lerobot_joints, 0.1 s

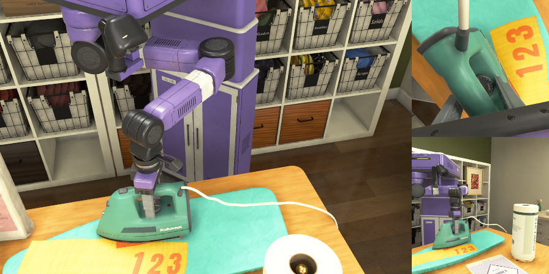R joints -112 93 92 118 -92 -86 60, 543 374 123, 0 0 -100, 91 41 0, 56. Torso joints 466. Camera 1083 887 958, -65 -41 -63, -53 85 0
{"j1.pos": -112.0, "j2.pos": 93.2, "j3.pos": 92.4, "j4.pos": 117.8, "j5.pos": -91.5, "j6.pos": -86.3, "j7.pos": 60.2, "grip.pos": 51, "t1.pos": 466.0}

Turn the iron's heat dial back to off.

{"j1.pos": -111.9, "j2.pos": 93.2, "j3.pos": 92.4, "j4.pos": 117.5, "j5.pos": -91.6, "j6.pos": -86.5, "j7.pos": 60.6, "grip.pos": 51, "t1.pos": 466.0}
